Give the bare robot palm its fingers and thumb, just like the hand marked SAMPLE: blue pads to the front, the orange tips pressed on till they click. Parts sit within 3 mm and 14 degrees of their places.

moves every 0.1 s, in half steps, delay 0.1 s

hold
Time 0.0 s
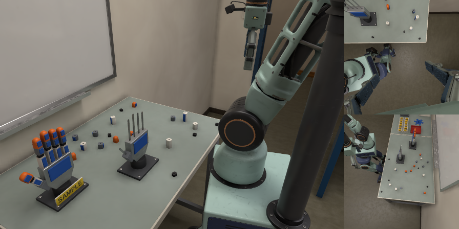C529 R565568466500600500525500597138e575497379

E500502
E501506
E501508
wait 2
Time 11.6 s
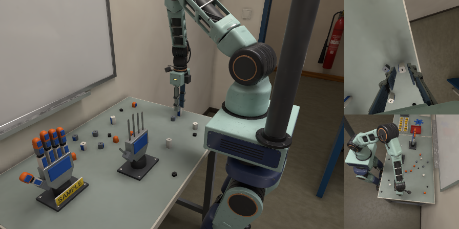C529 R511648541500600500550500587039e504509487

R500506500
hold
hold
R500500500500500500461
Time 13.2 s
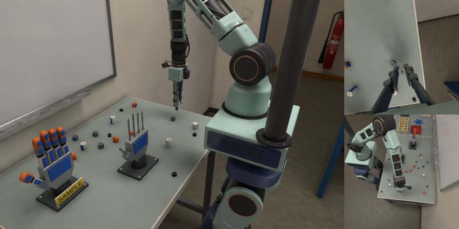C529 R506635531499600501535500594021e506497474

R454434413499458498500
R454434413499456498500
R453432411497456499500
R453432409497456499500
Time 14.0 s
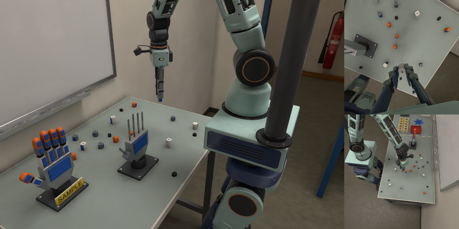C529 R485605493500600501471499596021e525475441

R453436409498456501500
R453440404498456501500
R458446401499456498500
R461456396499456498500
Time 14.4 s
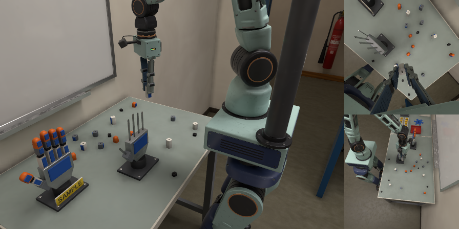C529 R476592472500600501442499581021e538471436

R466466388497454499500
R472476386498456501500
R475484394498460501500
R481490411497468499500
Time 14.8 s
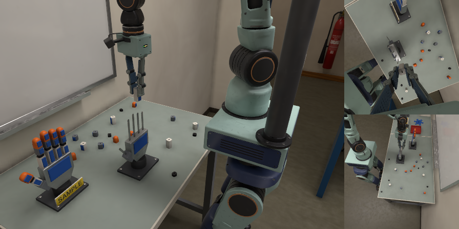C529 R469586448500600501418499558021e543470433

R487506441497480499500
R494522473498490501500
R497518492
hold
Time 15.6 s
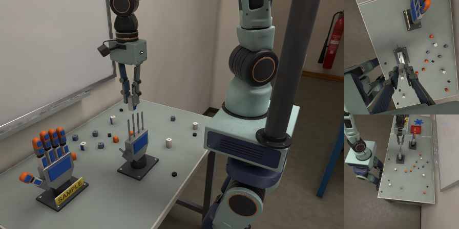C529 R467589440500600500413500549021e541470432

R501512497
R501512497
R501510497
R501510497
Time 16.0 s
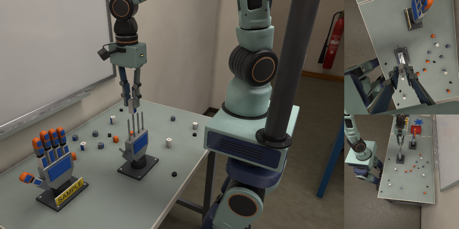C529 R467591439500600500413500549021e539471431

R500512500
R501512502
R501508502
R500504500
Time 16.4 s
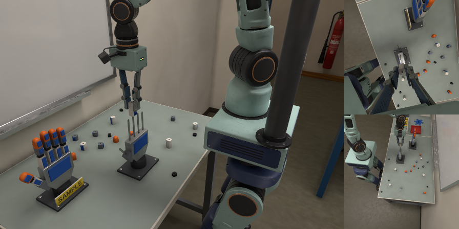C529 R467593439500600500413500549021e537471431

hold
hold
R500502500
R500516500
R500534500
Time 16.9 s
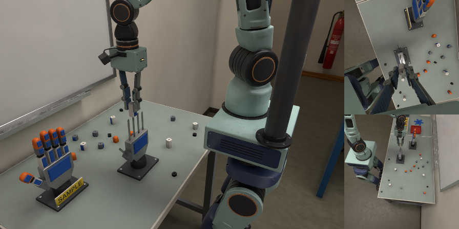C529 R468595439500600500413500549021e536471430

R500550500
R500560500e456514481
R500564500
R500560500
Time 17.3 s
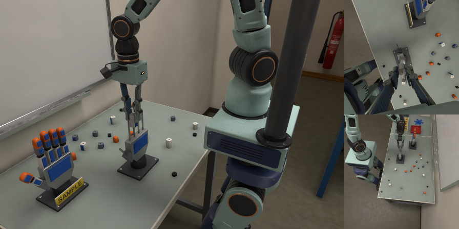C529 R467607439501600500413501549021e527474427

R500544500
R500528500500500500517
R500512500
hold
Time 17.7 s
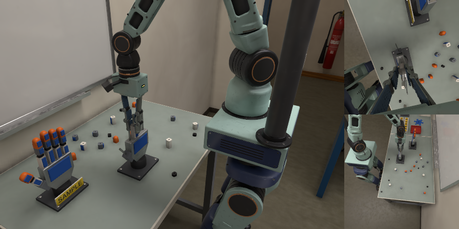C529 R467615439501600500413501549031e521477426

hold
hold
hold
R500484500
R500462500
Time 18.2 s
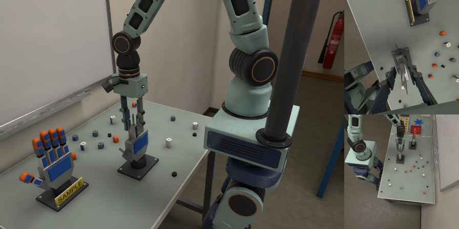C529 R467614439501600500413501549038e521477426

R500434500
R501420504
R512428533
R523452564
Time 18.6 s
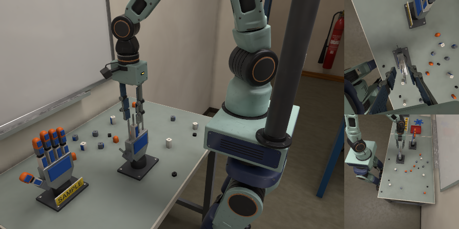C529 R468600440500600500413500549038e535472430

R533490589500502500500
R539524597500506500500
R544554591502512499500
R546574575502516499500
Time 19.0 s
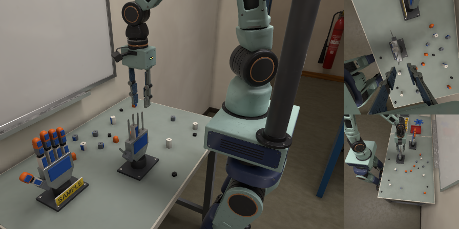C529 R475599459500600499415500552038e535472435

R551590558502518499500
R553598544500516500500e431526520
R555598528501512502500
R558598519503510501500
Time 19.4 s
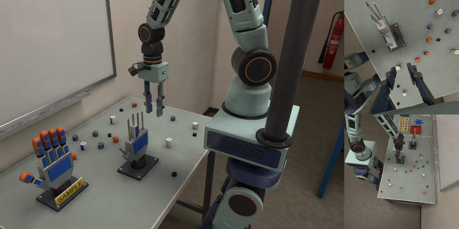C529 R485617470500600499421501561038e524475438

R557592513503508501500
R544580509500506500500
R527560504
R510540501
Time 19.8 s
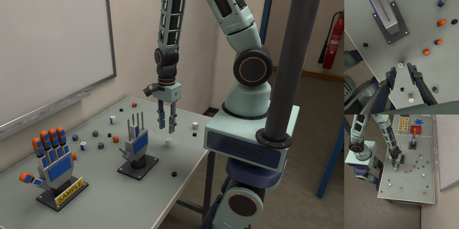C529 R497638473500600499425501566038e511485455

R502518499501500502500
R499506498
hold
hold
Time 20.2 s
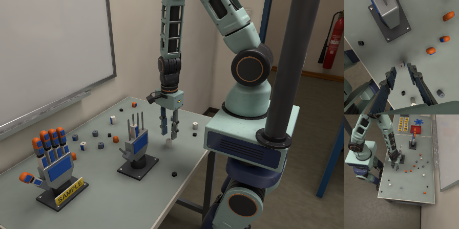C529 R497642473500600500425500566038e510487458

R497518499
R497536499
R497542499
R497536499500502500500
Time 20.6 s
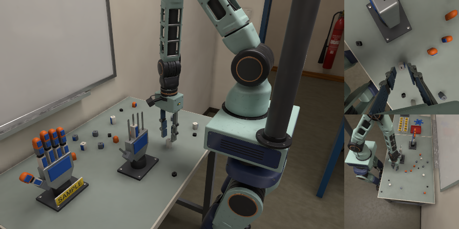C529 R497647473500600500425500566038e506492464

R500522500
hold
hold
hold
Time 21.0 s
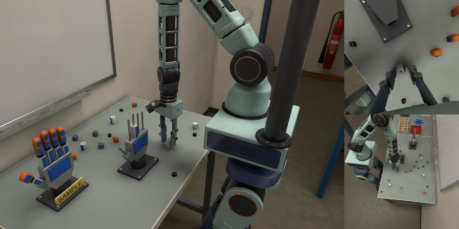C529 R497651473500600500426500567038e505494467

R500500500500500500462
hold
hold
hold
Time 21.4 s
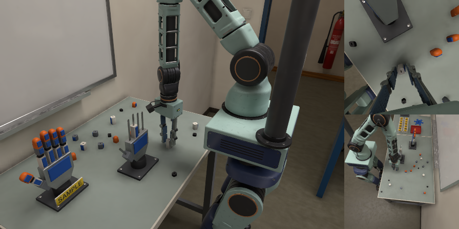C529 R497651473500600500426500567022e505494467

hold
hold
R500496500
R500482500
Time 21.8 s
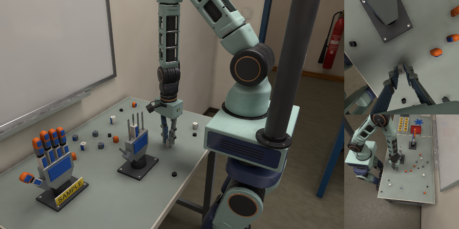C529 R497651473500600500426500567021e505494467

R499466498500504500500
R493448497502522499500
R488436496502542499500
R483436492500558500500
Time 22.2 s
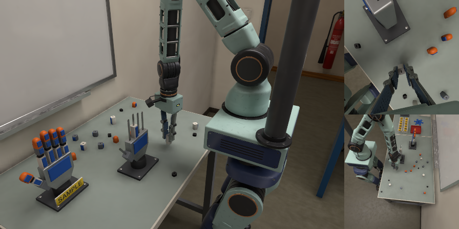C529 R496642473500600500434500575021e509486453

R481438489500568500500e516472402
R478440488499572498500
R476438490501574497500
R477438491502574499500
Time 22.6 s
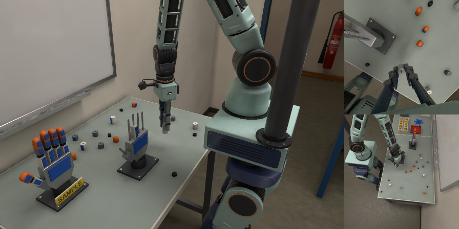C529 R492628470500600499478500598021e514480434

R477440491502572499500
R476440490500574500500
R477442491500574500500
R477438491500576500500e533492456
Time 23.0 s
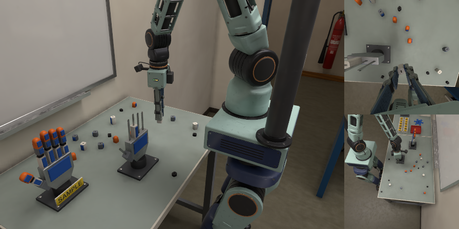C529 R487615468500600500532500595021e523476425

R477438491500574500500
R474442491502572499500
R473444492502572499500
R471448486500574500500e503510450
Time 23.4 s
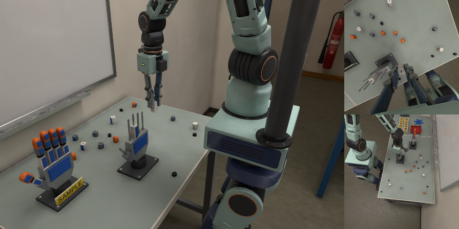C529 R482602466500600500577500564021e529475416

R471454478500576500500
R472466466500572500500
R473476456500574500500
R477482448500574500500
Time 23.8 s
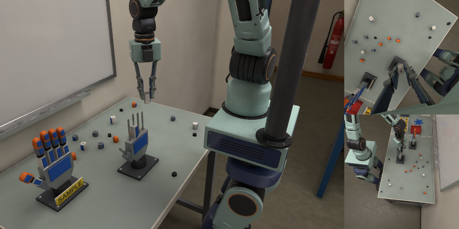C529 R476593460500600500599500514021e528480402

R478486442500572500500
R479490444500566500500
R483494453500556500500e493540440
R490508471500536500500
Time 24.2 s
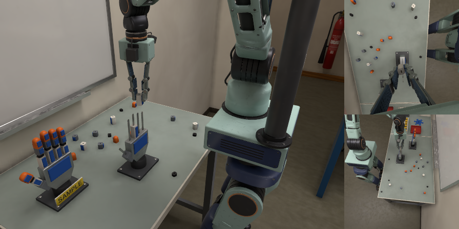C529 R472590448500600501593500463021e527488387

R496522486498518501500
R499518496497508499500
hold
R500500500
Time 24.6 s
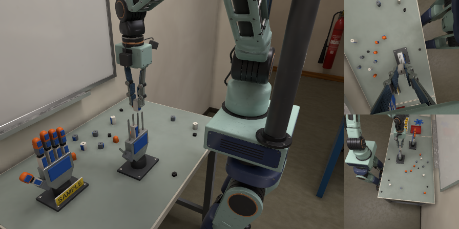C529 R471593445500600500587500451021e526490385

hold
hold
R501504502501500502500
R503510501
R502512499
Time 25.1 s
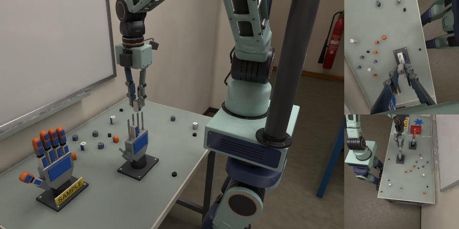C529 R471594445499600500587500451021e526490385

R500512500
R498510501
R500510500
R500508500
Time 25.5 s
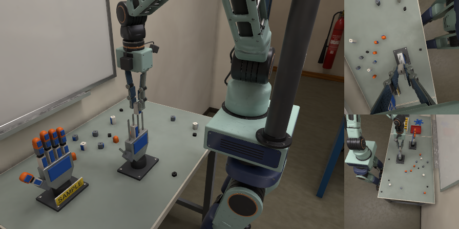C529 R471596445499600500587500451021e525491385

R500504500
hold
hold
R500514500
R500532500
